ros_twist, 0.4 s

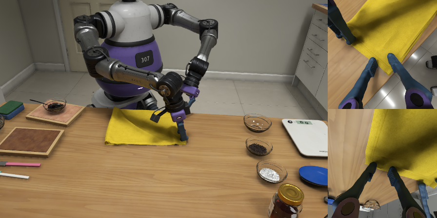R 696 -232 769, 14 22 -97, -85 53 0, 30. L 583 -148 770, 12 -63 -77, -98 -19 0, 27. Camera 1231 -802 1356, -64 56 -53, 65 76 2

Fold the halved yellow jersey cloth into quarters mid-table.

right_twist: {linear: {x: 0.001, y: 0.002, z: -0.005}, angular: {x: 0.00, y: 0.00, z: 0.00}}
right_gripper: {position: 0.000}
left_twist: {linear: {x: -0.001, y: -0.001, z: -0.008}, angular: {x: 0.00, y: 0.00, z: 0.00}}
left_gripper: {position: 0.000}
